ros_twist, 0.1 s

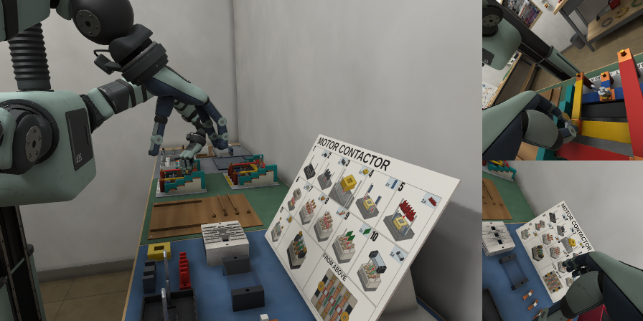R 366 -291 306, 0 0 -100, 95 30 0, 81, tips 13 -10 103, 18 89 104, 3 90 105, -11 90 102. L 359 443 65, 0 -1 -100, 68 73 -1, 2, tips 16 -30 104, 13 -51 105, 5 -37 56, -8 -34 50. Base. Camera 368 -780 394, 16 96 -23, 98 -17 -4

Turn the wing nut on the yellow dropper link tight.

right_twist: {linear: {x: 0.009, y: -0.013, z: -0.006}, angular: {x: 0.00, y: 0.00, z: 0.00}}
right_gripper: {position: 0.081}
right_thumb: {thumb_x: 0.000, thumb_y: 0.000, thumb_z: 0.000}
right_index: {index_x: 0.000, index_y: 0.000, index_z: 0.000}
right_middle: {middle_x: 0.000, middle_y: 0.000, middle_z: 0.000}
right_ring: {ring_x: 0.000, ring_y: 0.000, ring_z: 0.000}
left_twist: {linear: {x: 0.007, y: -0.010, z: 0.002}, angular: {x: 0.00, y: 0.00, z: 0.00}}
left_gripper: {position: 0.000}
left_thumb: {thumb_x: 0.000, thumb_y: 0.000, thumb_z: 0.000}
left_index: {index_x: 0.000, index_y: 0.000, index_z: 0.000}
left_middle: {middle_x: 0.000, middle_y: 0.000, middle_z: 0.000}
left_ring: {ring_x: 0.000, ring_y: 0.000, ring_z: 0.000}
cmd_vel: {linear: {x: 0.000, y: 0.000}, angular: {z: 0.00}}
